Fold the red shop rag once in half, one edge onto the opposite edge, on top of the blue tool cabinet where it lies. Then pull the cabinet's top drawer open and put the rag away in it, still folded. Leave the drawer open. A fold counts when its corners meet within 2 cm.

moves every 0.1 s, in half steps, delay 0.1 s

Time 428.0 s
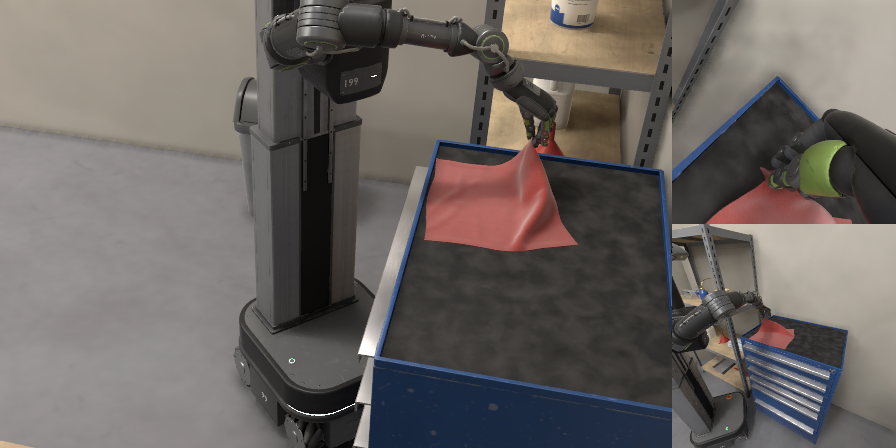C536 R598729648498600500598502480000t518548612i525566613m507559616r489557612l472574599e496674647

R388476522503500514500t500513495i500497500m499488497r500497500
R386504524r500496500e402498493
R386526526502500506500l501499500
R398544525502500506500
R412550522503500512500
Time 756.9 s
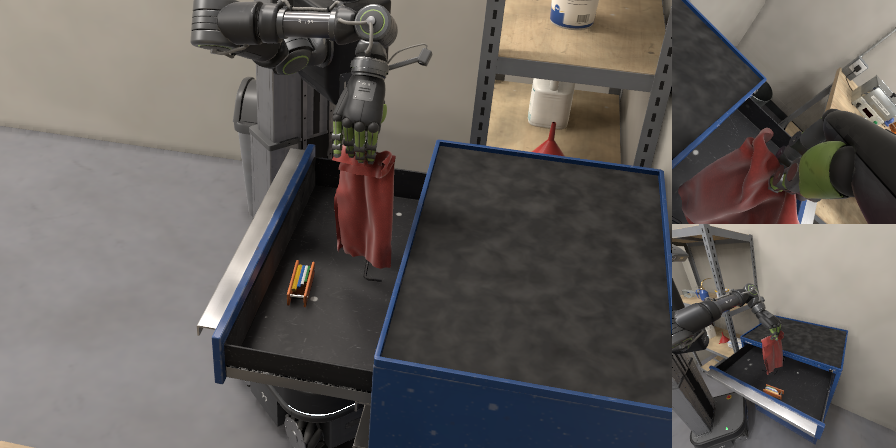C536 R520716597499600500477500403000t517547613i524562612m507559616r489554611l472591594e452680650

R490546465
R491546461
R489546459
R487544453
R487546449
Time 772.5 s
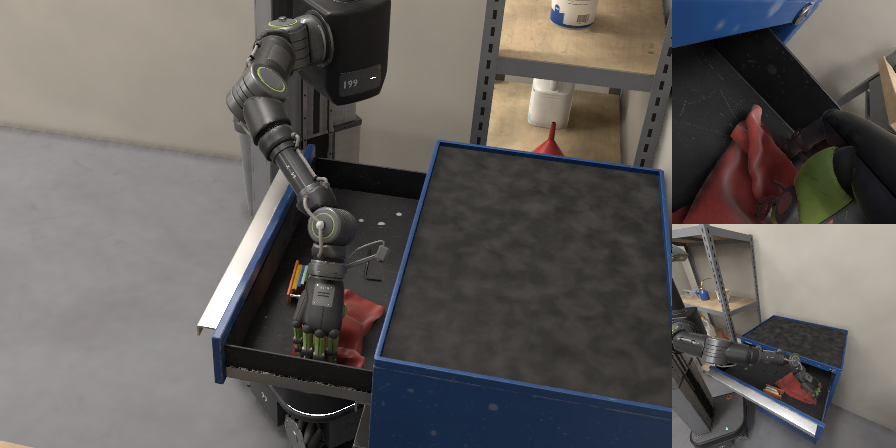C536 R505782546500600500483500401042t516521613i525579614m507579614r489579611l472578598e471706634

R500502506t500505500m500495500r500495500
R500502506t500504500i500497500m500495500r500495500l500495500
R500502506t500504500i500497500m500495500r500495500l500495500
R502502506i500497500m500495500r500495500
Rt500504500i500496500m500495500r500495500l500499500
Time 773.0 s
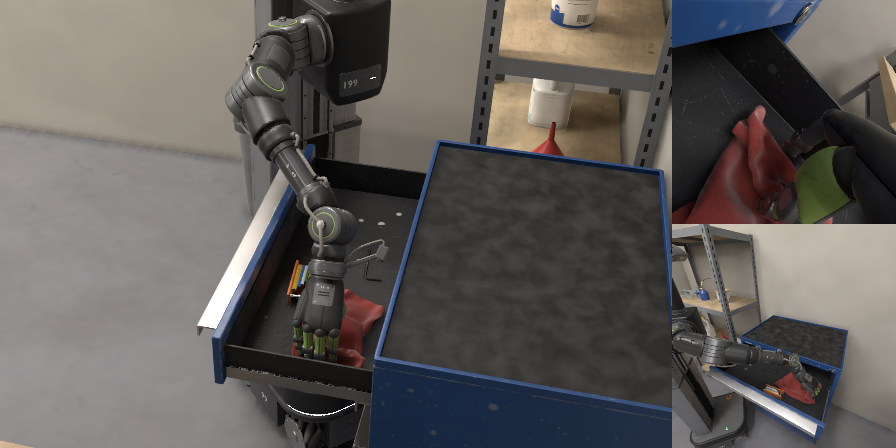C536 R505782547500600500483500401029t516527613i525573614m507571614r489571611l472569599e471706635

R500502506t500504500i500495500m500495500r500495500
Rt500504500i500495499m500495500r500495500
R500502506t500505500i500495499m500495500r500495500
Rt500505500i500498500m500495500r500495500l500504500
Rt500505500i500501500m500495500r500495500
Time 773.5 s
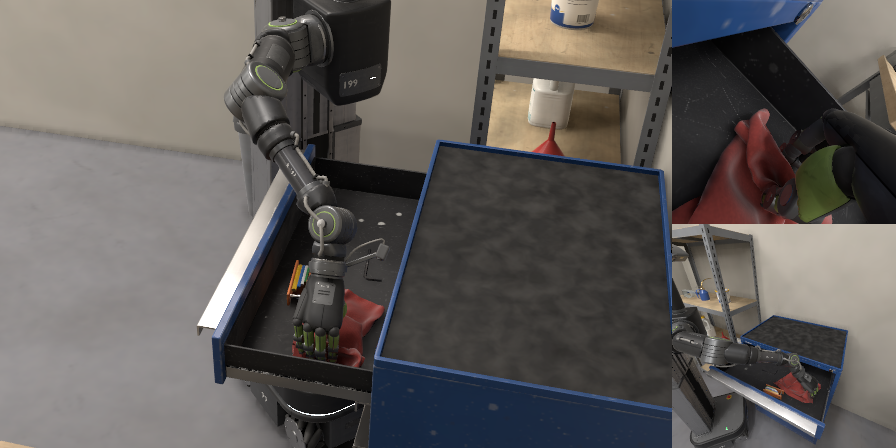C536 R505782548500600500483500401018t516532613i525566613m507564614r489564611l472569599e470706635

R500502504t500505500i500501500m500495500r500495500
R502502506t500505500i500496499m500495500r500495500l500502500
Rt500506500i500494499m500495500r500494500
Rt500506500i500494499m500495500r500494500
R500504504t500507500i500495499m500495500r500494500
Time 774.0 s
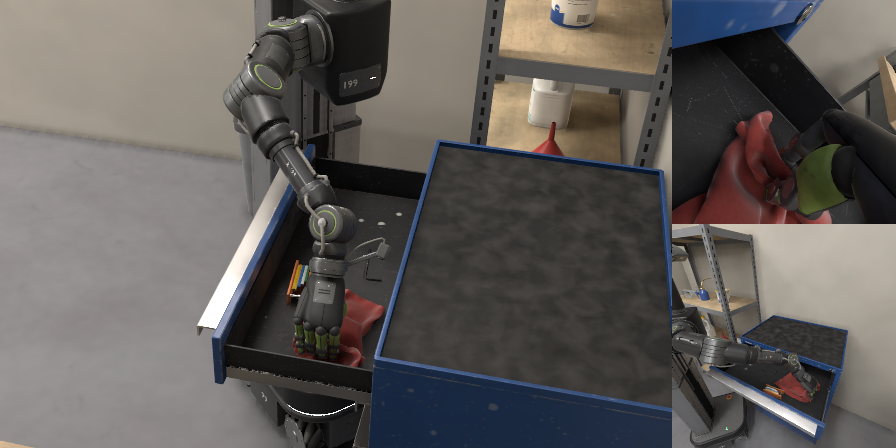C536 R506782548500600500483500401006t516537614i525560612m507558615r489557612l472573599e470705635

R500504504t501507499i500496499m500494500r500495499
Rt501508498i500496499m500494499r500496499
Rt501506499i500496499m500498499
Ri500496499
Ri500496499
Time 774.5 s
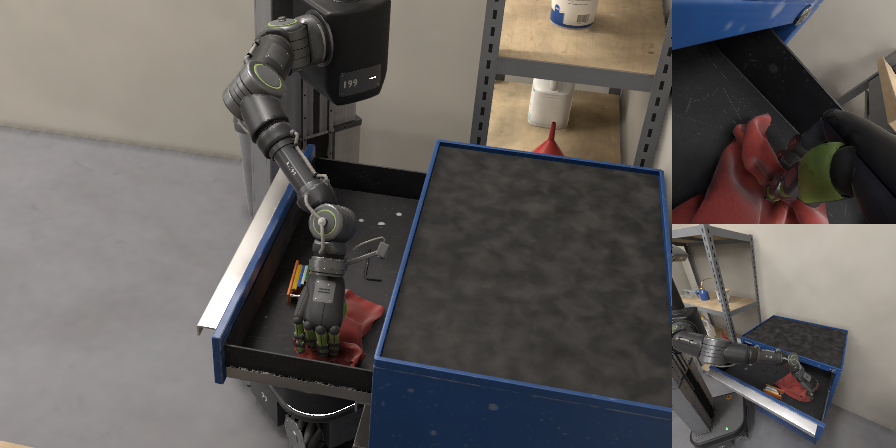C536 R506782548500600500483500401002t516538615i525556611m507556616r489551611l472573599e470705635

Rt501509498i500499500m499495499
Rt502515496i499496499m499493498
Rt502520493i498494498m499492497l501499500
Rt503522492i498493497m499491496
hold
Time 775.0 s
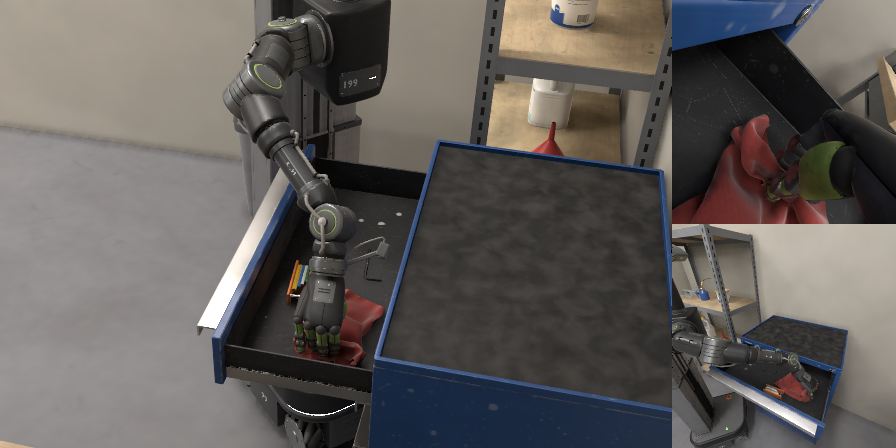C536 R506782548500600500483500401000t515539614i525555611m507556616r489551611l472573599e470705635

hold
R502488506t503523492i499492497l500499500
R501470508
R501452510i499491497
R501444510l500501500
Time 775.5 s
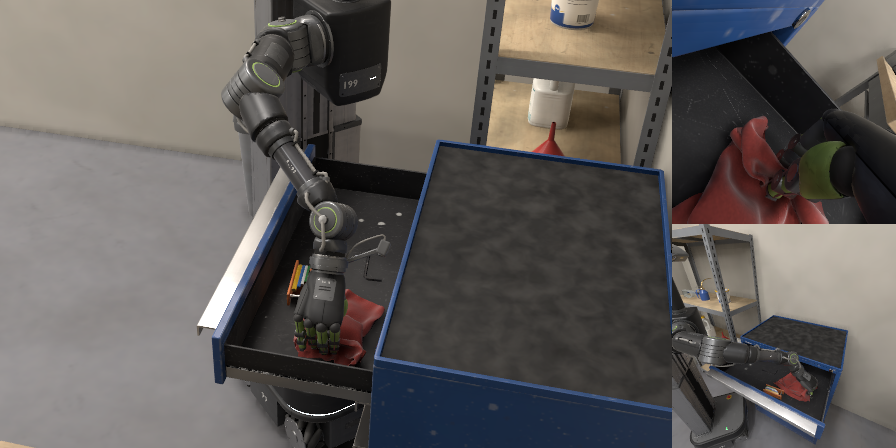C536 R506779549500600500483500401000t516540614i525556611m507556616r489551611l473571599e468703636

R503446510500498500500l500502500
R503454508
R502472506
Rl500499500
hold
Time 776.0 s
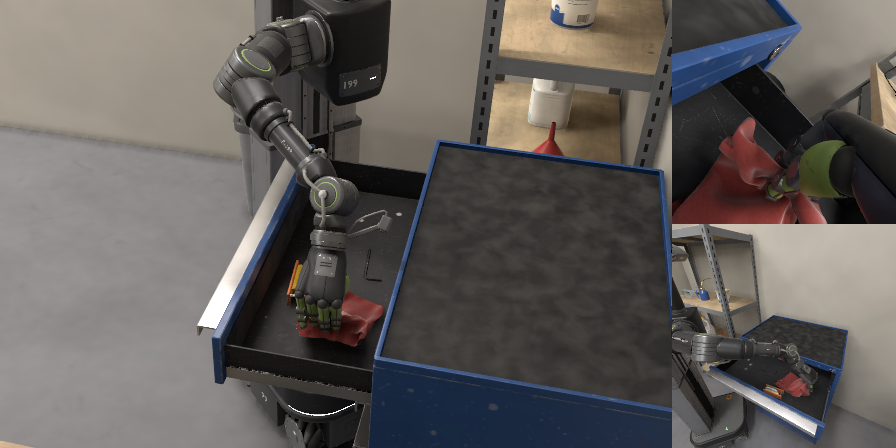C536 R506769550500600500484500401000t516540614i525555611m507556616r489551611l472573599e465699637

hold
Rl500501500
Rl500502500
hold
hold
Rl500499500
hold
hold
Rl500502500
Rl500503500
hold
Rl499500500
Rl500499500
hold
Rl500502500
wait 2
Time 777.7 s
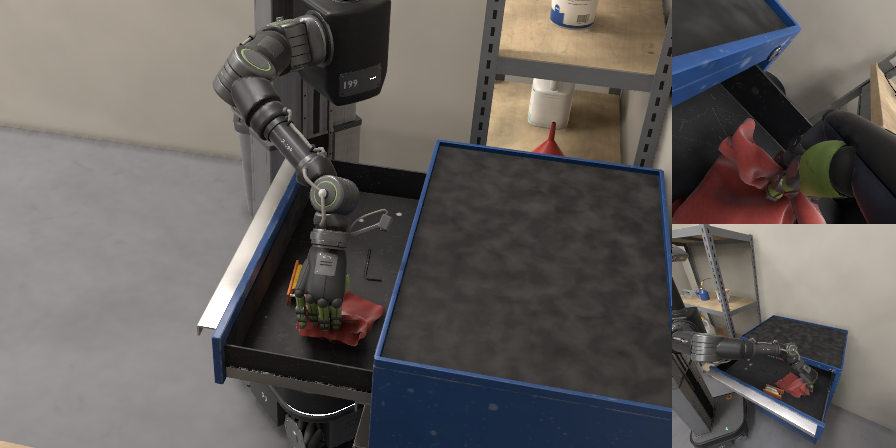C536 R506769550500600500484500401000t516540614i525555611m507556616r489551611l472575599e465699637

hold
Rl500499500
hold
hold
Rl500501500
Rl500502500
hold
hold
Rl500499500
hold
hold
Rl500501500
Rl500502500
hold
Rl501500500
hold
hold
Rl500499500
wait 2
Rl500502500
Rl500503500
hold
Rl500499500
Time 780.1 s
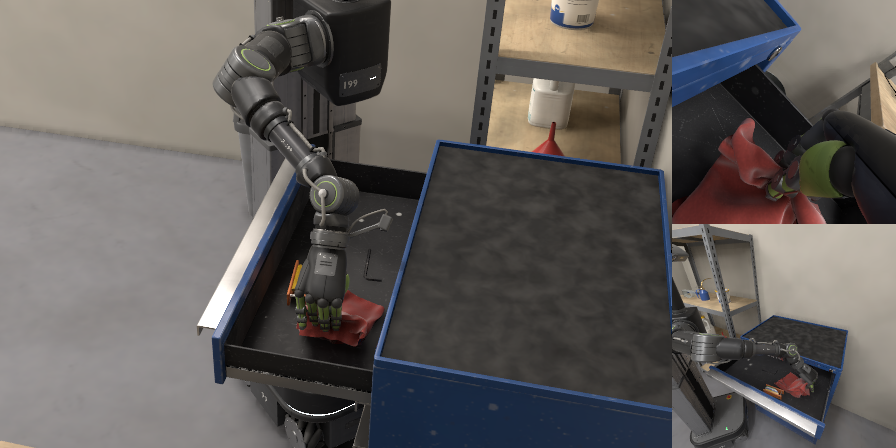C536 R506769550500600500484500401000t516540614i525555611m507556616r489551611l472579598e465699637

hold
Rl500498500
Rl500498500
Rl500498500
Rl499498500
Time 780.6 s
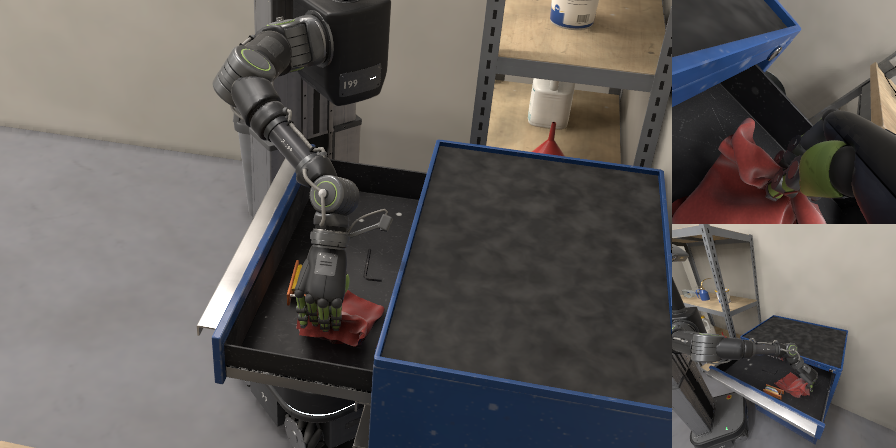C536 R506769550500600500484500401000t516540614i525555611m507556616r489551611l473572599e465699637

Rl499498500
Rl499499500
Rl500498500
Rl500498500
hold
Rl499499500
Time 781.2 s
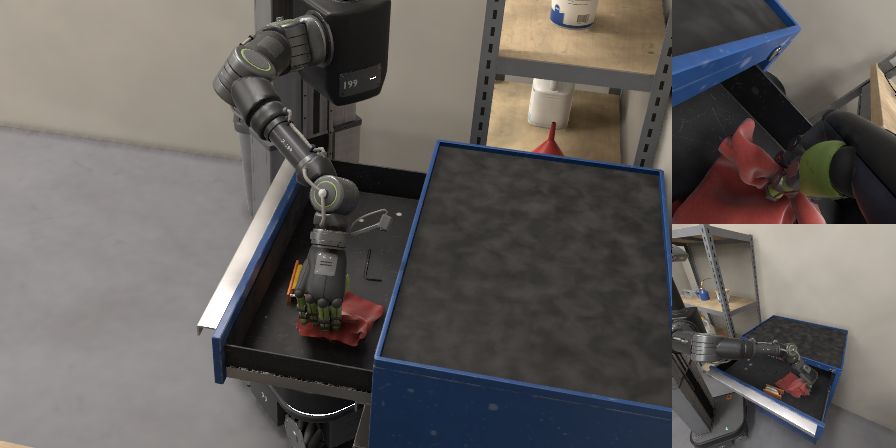C536 R506769550500600500484500401000t516540614i525555611m507556616r489551611l473564599e465699637

Rl499499500
hold
Rl500499500
R500492506t504525490i498491496m499489495l500498500
R503474512500502500500t504526490
R507454519l500499500e481488509
R510438525500502500500l500499500
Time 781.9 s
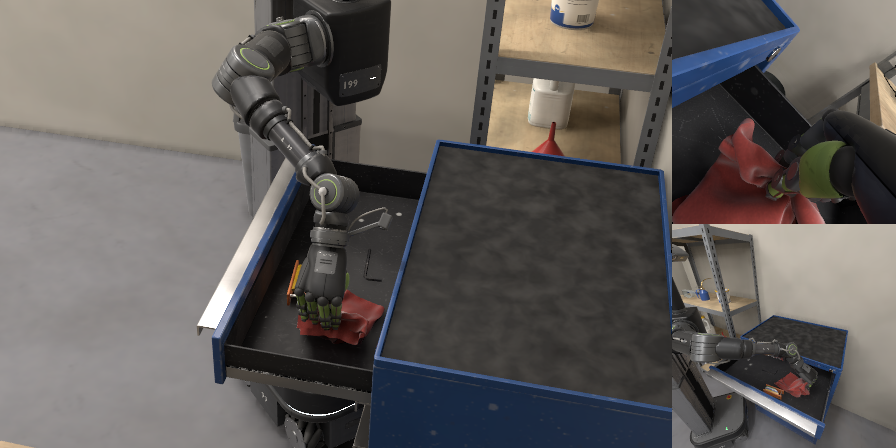C536 R506766551500600500483500401000t516541614i524556611m509556616r489551611l472560599e463697638

R510430529500502500500
R512426531
R512428531500504500500l500499500
R512428533
R512430535
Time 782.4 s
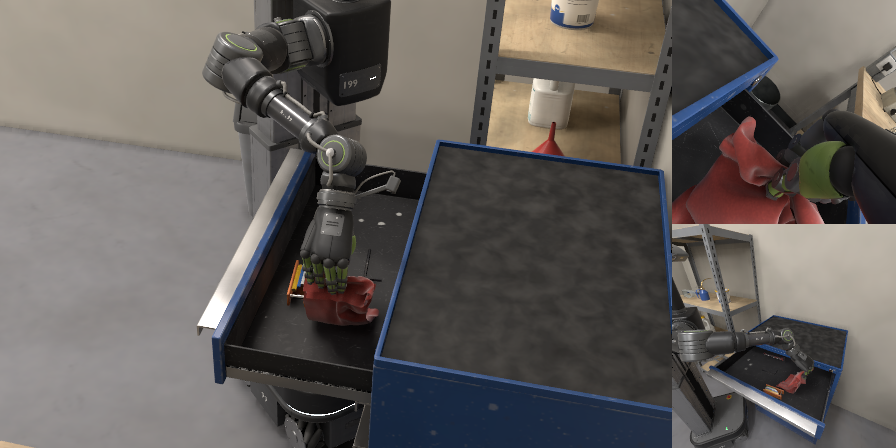C536 R509750558500600500481500402000t516541614i524556611m509556616r489551611l472559599e459691641

R511432539500502500500l500499500
R511434543e485484513
R513436547502504500500e485488513
R513438549l500499500
R513440549
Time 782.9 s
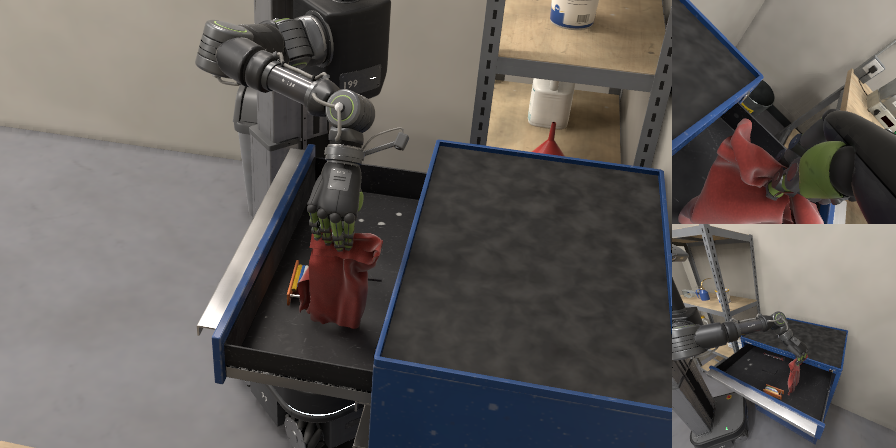C536 R511734567500600500479500402000t516541614i524556611m509556616r489551611l472558599e455687644

R513440551500502502500
R514444555l500499500
R516452559500502500500
R518464561l500499500
R518474563502502500500l500499500
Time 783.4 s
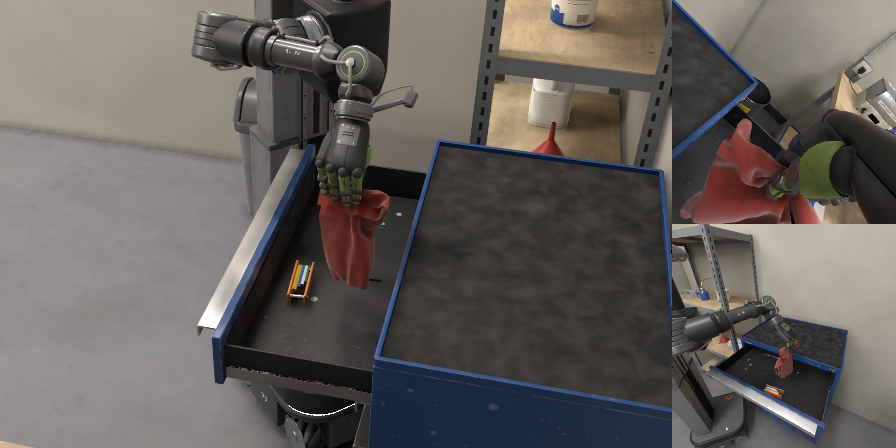C536 R515721580500600499477499403000t516541614i524556611m509556616r489551611l472557599e452683648

R518484565
R520492566l500499500
R519496568l500499500e492502503
R520498566e494500504
R520500566l500499500
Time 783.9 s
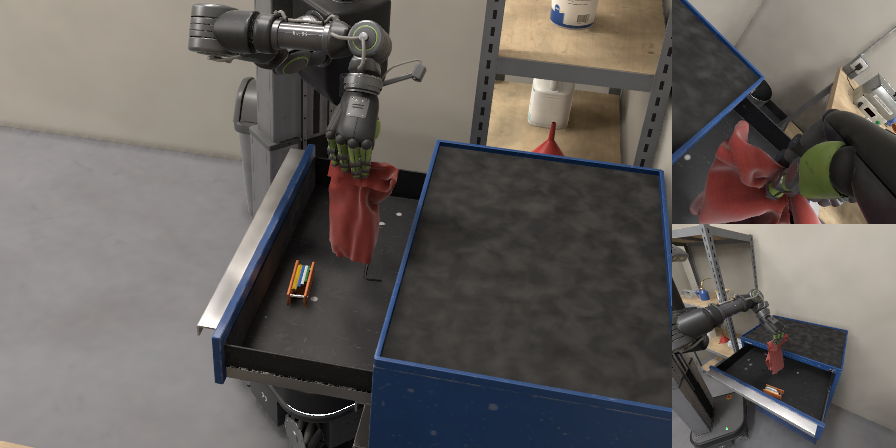C536 R519718595500600500477500403000t516541614i524556611m509556616r489551611l472556599e451682650

R518498563l500499500
R516498557
R513498545l500499500
R508500527l500498500
hold
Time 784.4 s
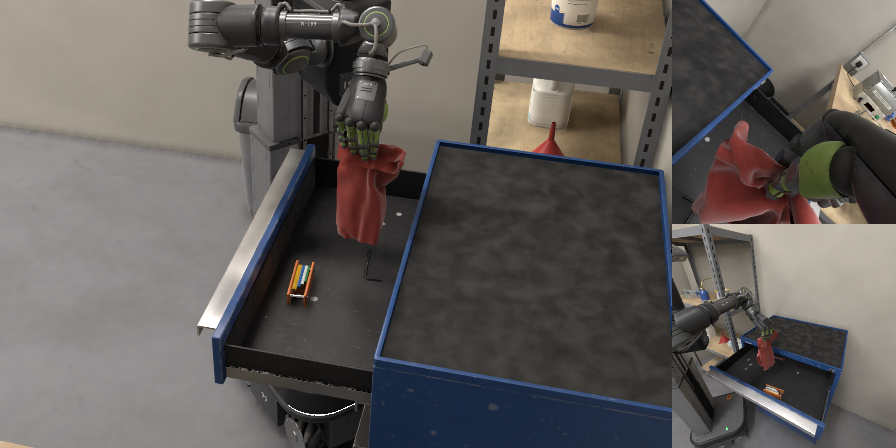C536 R522718608500600500477500403000t516541614i524556611m509556616r489551611l472555598e451680651

hold
Rl500499500
hold
hold
hold
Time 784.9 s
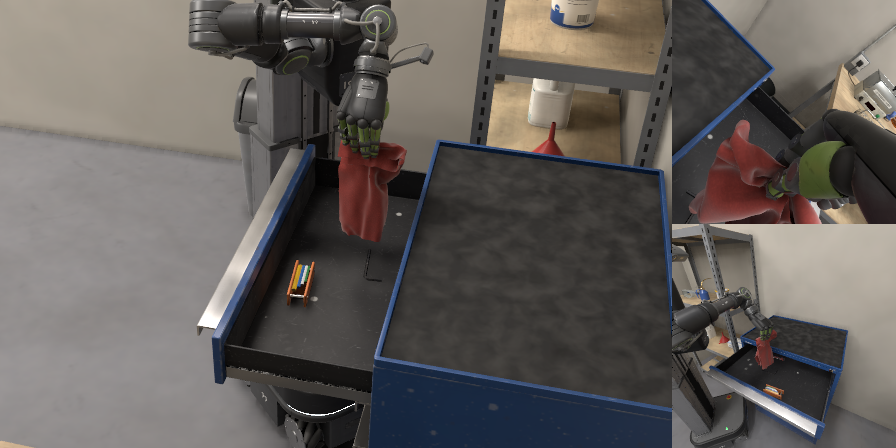C536 R522718609500600500477500403000t516541614i524556611m509556616r489551611l472553598e451680651

hold
hold
hold
hold
hold
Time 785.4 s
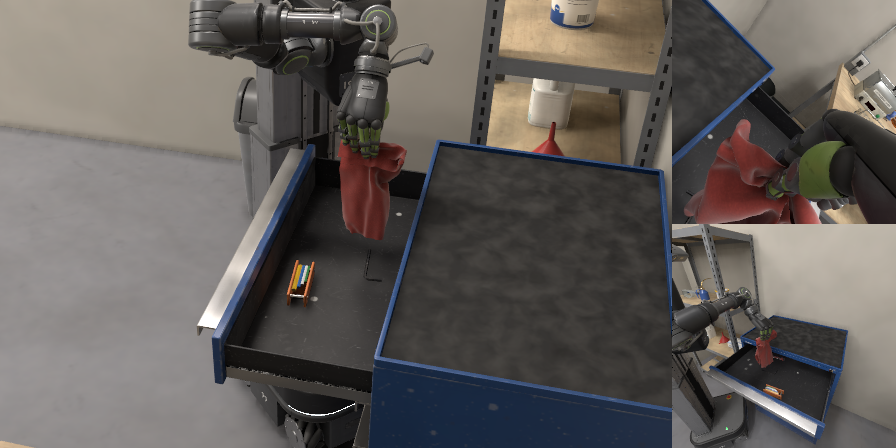C536 R522718609500600500477500403000t516541614i524556611m509556616r489551611l472552598e451680651

hold
hold
hold
hold
hold
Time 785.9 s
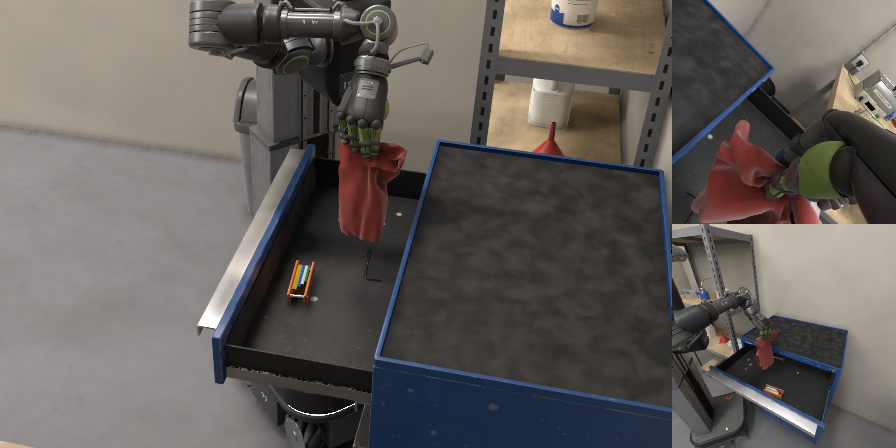C536 R522718609500600500477500403000t516541614i524556611m509556616r489551611l472552598e451680651

hold
hold
hold
hold
hold
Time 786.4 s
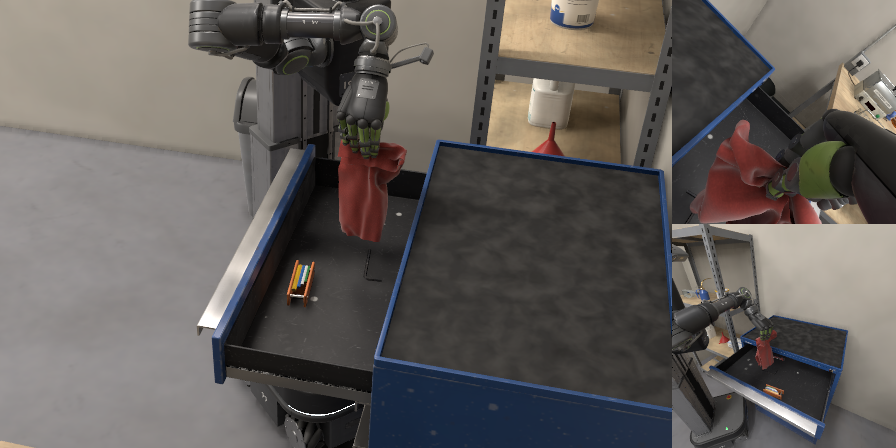C536 R522718609500600500477500403000t516541614i524556611m509556616r489551611l472552598e451680651

hold
hold
hold
hold
hold
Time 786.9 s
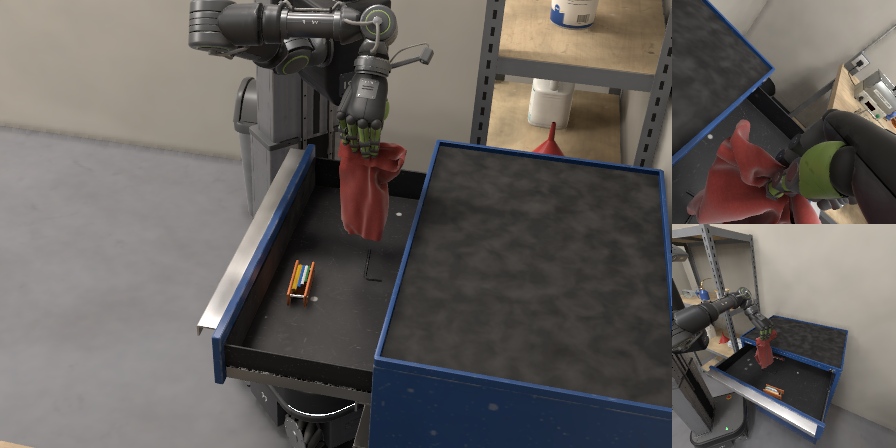C536 R522718609500600500477500403000t516541614i524556611m509556616r489551611l472552598e451680651

hold
hold
hold
hold
hold
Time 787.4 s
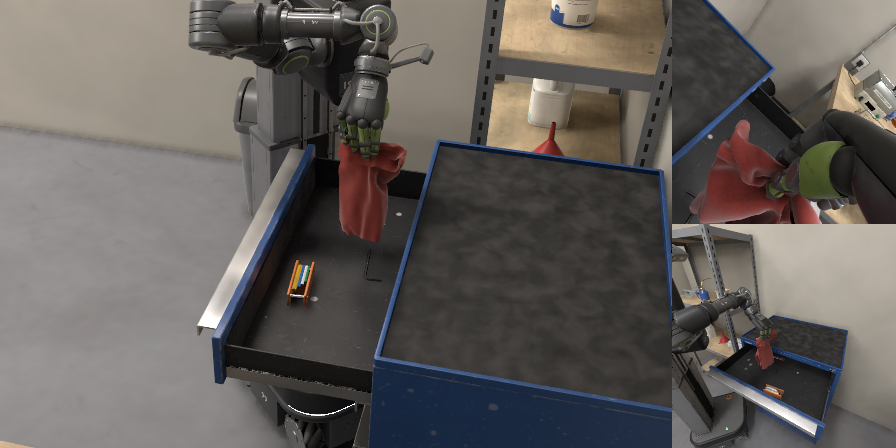C536 R522718609500600500477500403000t516541614i524556611m509556616r489551611l472552598e451680651

hold
hold
hold
hold
hold
hold
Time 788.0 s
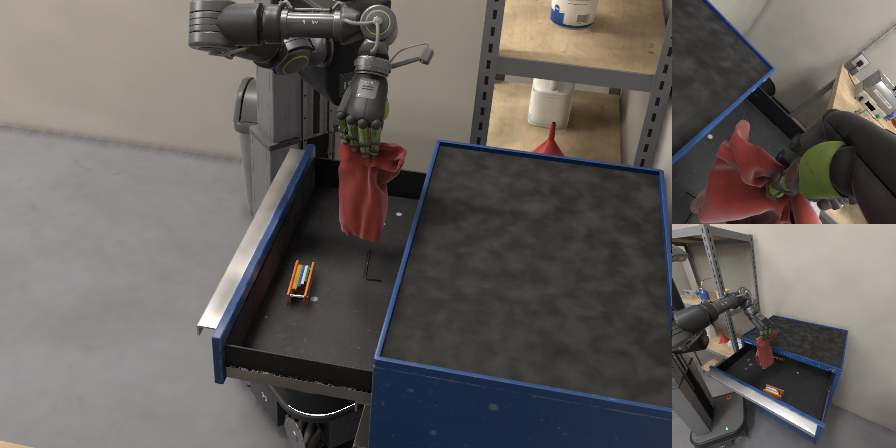C536 R522718609500600500477500403000t516541614i524556611m509556616r489551611l472552598e451680651

hold
hold
hold
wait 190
R499514490
R497532480
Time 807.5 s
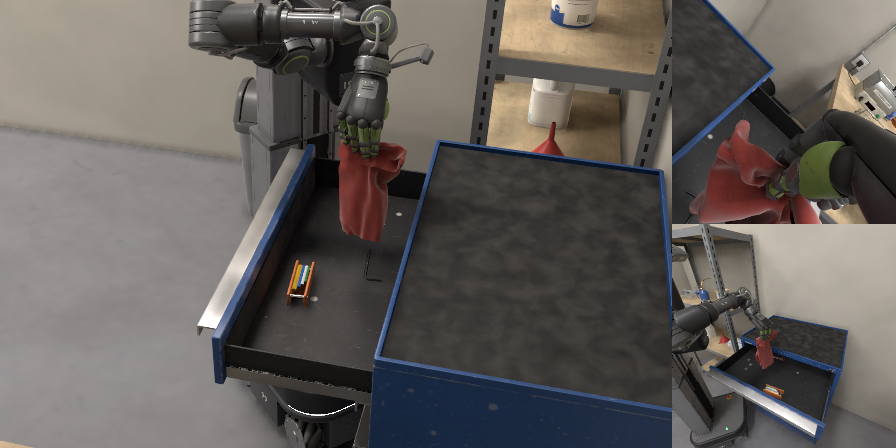C536 R522719608500600500477500403000t516541614i524556611m509556616r489551611l472552598e451680651

R494546470t503524490
R492546465
R491542461t503524491
R491538457
R489532451
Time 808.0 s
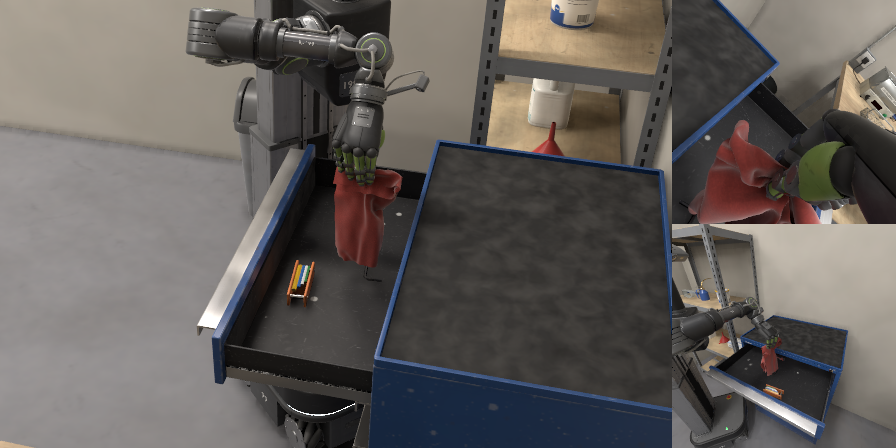C536 R520730599500600501477501403000t516541614i524556611m509556616r489551611l472552598e450684649

R488528445m497489496
R488526443e501518490
R488526445
R488528447
R488528447
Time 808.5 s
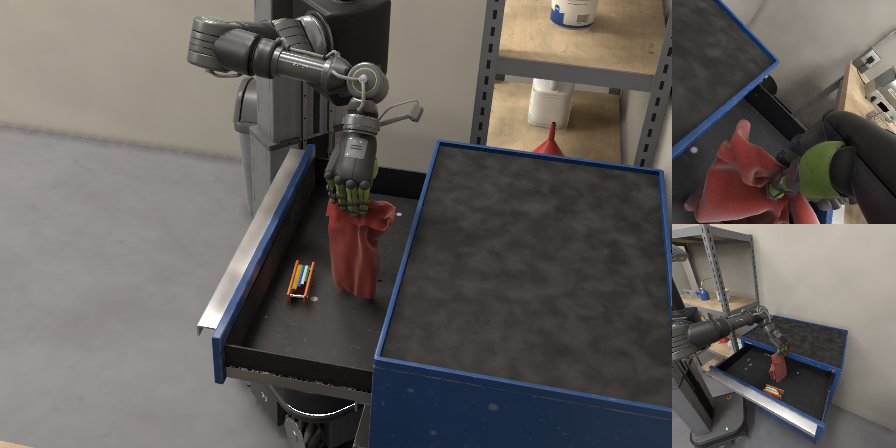C536 R517737585500600501477501403000t515541614i523556611m508556617r489551611l472552598e452687646

R488530447
R488530447
R488530447
R488530447
R487532449
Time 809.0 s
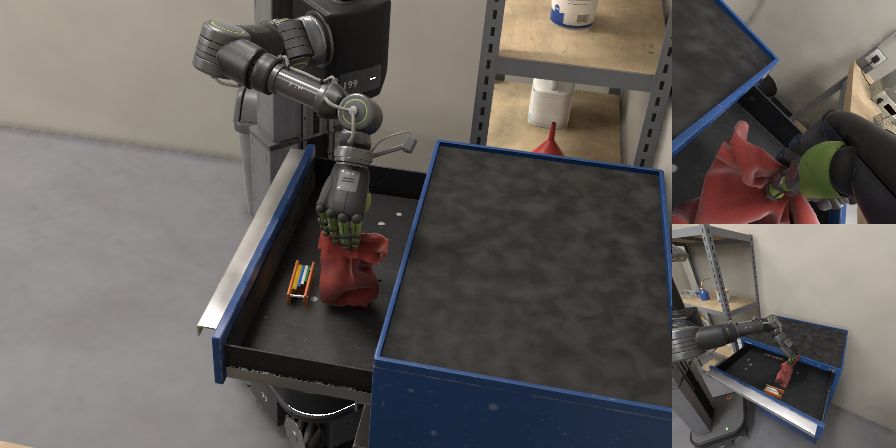C536 R513745572500600501477501403000t515541614i523556611m508556617r489551611l472552598e456689643

R489534449
R489534451
R489534451
R489536455
R491536457
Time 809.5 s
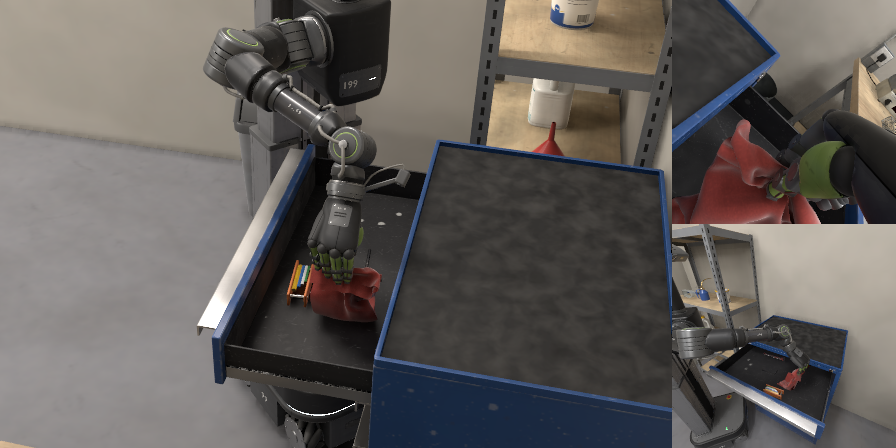C536 R510754559500600501477501403000t515541614i523556611m508556617r489551611l472552598e462692640

R491538459
R493538459
R493538461
R492536465
R492536469
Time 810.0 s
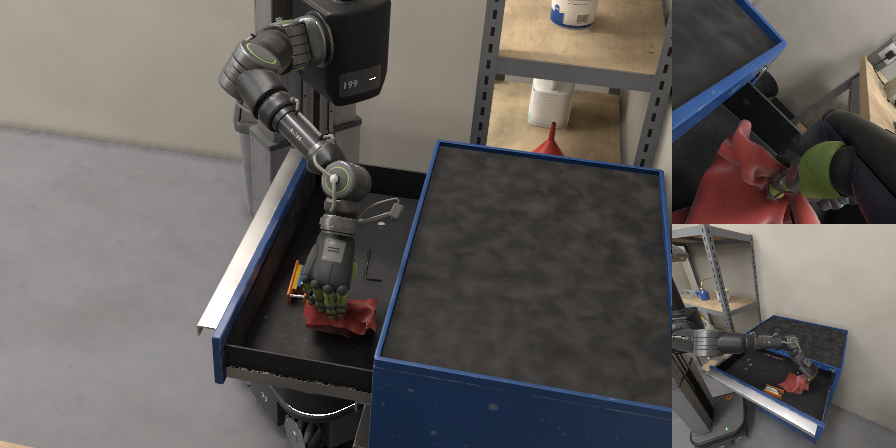C536 R508764549500600501477501403000t515541614i523556611m508556617r489551611l472552598e469697636

R494536472
R494538474498500500500
R496536476
R495534480
R497528486
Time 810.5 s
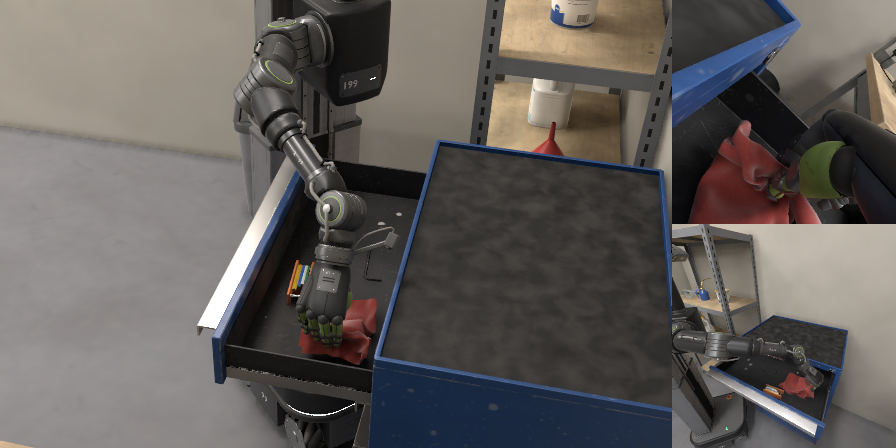C536 R507773542500600501477501403000t515541614i523556611m508556617r489551611l472552598e476704634

R499526492
R498522496
R500520502
R502516506
R502510506
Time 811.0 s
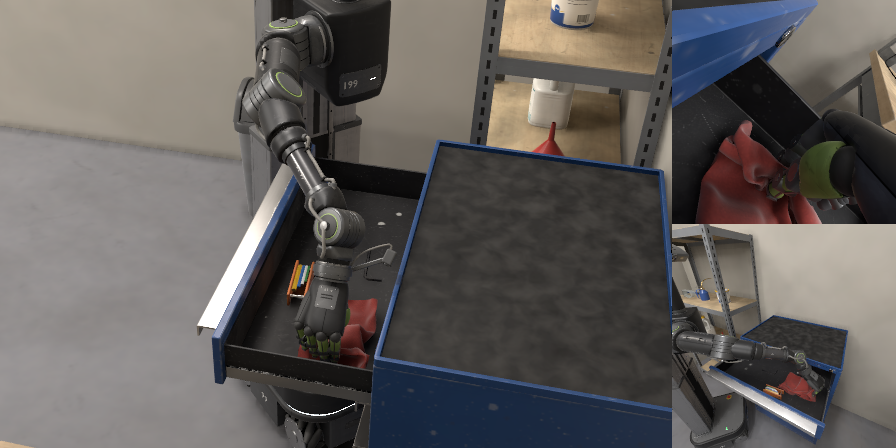C536 R506779541500600500477500403000t515541614i523556611m508556617r489551611l472552598e479708634

hold
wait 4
R500496504
hold
hold
hold
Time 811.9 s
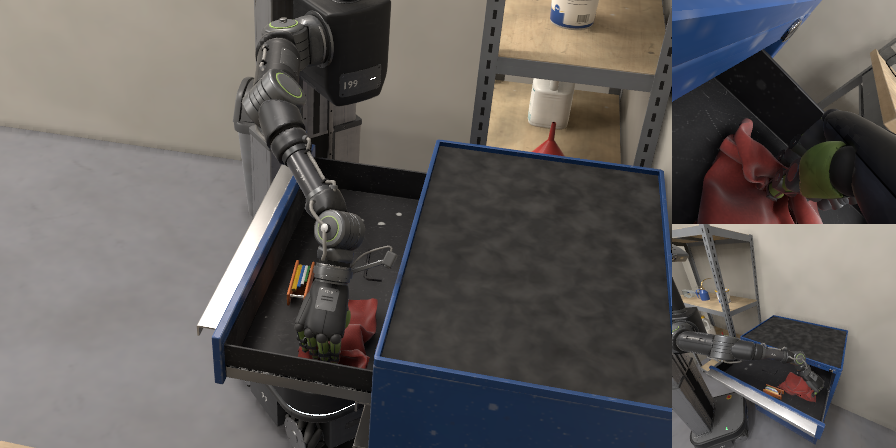C536 R506780541500600500477500403000t515541614i523556611m508556617r489551611l472552598e479708634

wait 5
Rt504523491i500491496m498490495
Rt502513496i501498500m499498498r500507502l499506501
Rt501496499i501511502m499510499r500517502l499514502
Rt501485500i500519503m499517499r500522501l500520501
Rt501483500i500519503m499516499l501519500
Rt500484500r500510499l501513499
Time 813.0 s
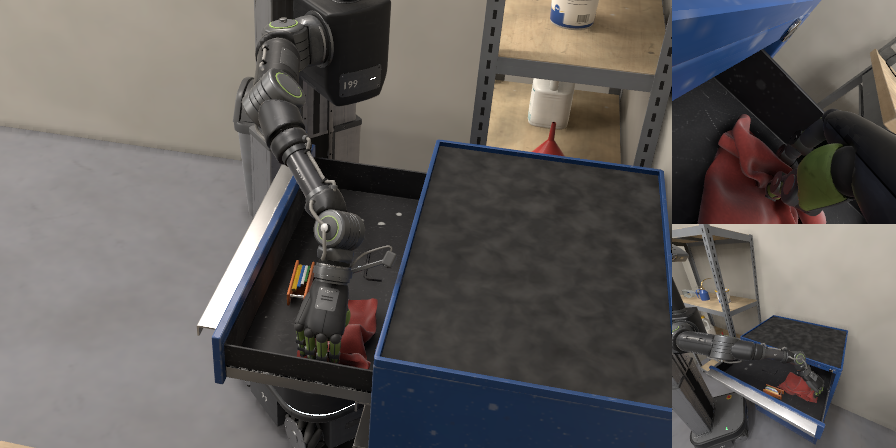C536 R506780541500600500477500403023t516532613i525572614m507570615r489570612l472568600e479708634

Rt500492500i500504500m499506499r500506499l501509499
Rm500503499r500504499
Rt500499500i500501500
hold
hold
hold
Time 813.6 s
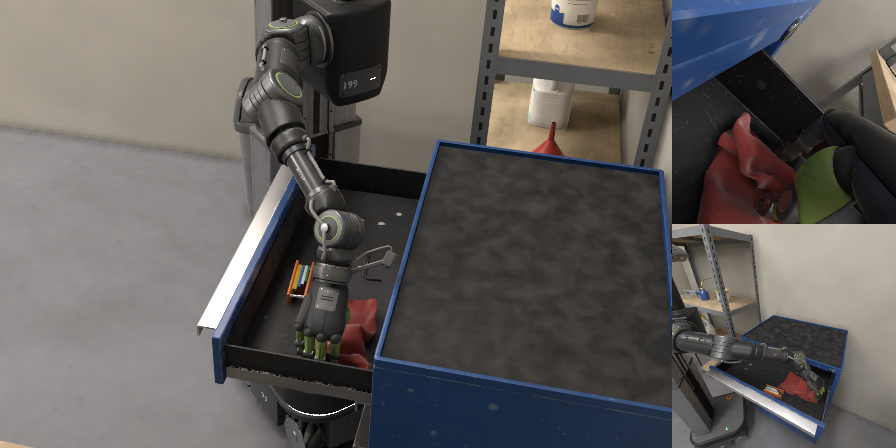C536 R506780541500600500477500403035t516524613i525574614m507576614r489576611l473577599e479708634

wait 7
R500496502
R500492502e492504501
hold
R500492504
R500494504
R502490502
R500492502
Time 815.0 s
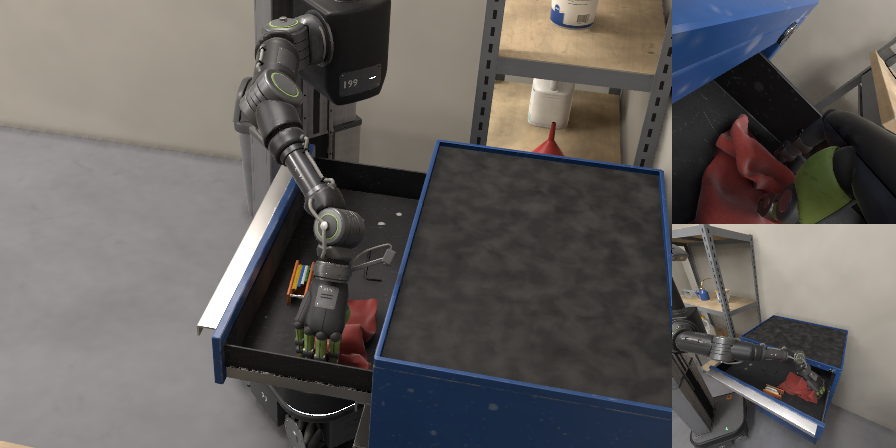C536 R506778541500600500477500403035t516524613i525574614m507576614r489576611l473577599e477708634

R502490502
R500488504
R500484504
R500472504
R500460504
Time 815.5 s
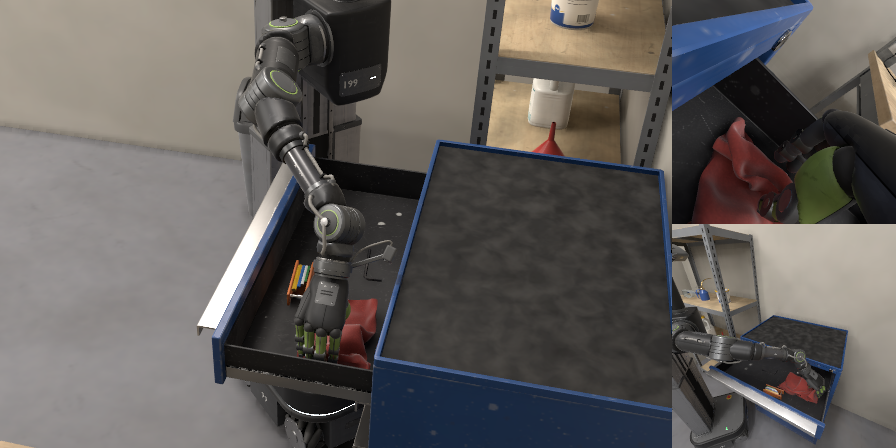C536 R506776541500600500477500403035t516524613i525574614m507576614r489576611l473577599e476707634

R502452504
R500450506
R500452504
R500460504
R502476504
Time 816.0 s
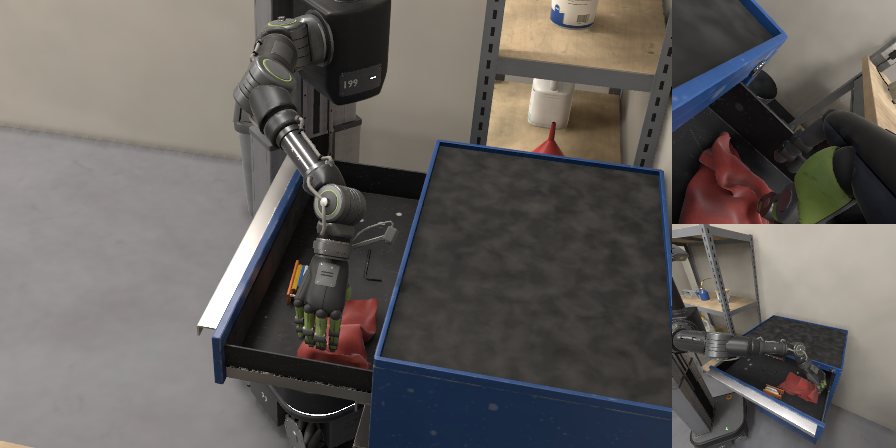C536 R506765542500600500477500403035t516524613i525574614m507576614r489576611l473577599e474701635

hold
hold
R500494504
R499474510500498500500
R499452518500496500500
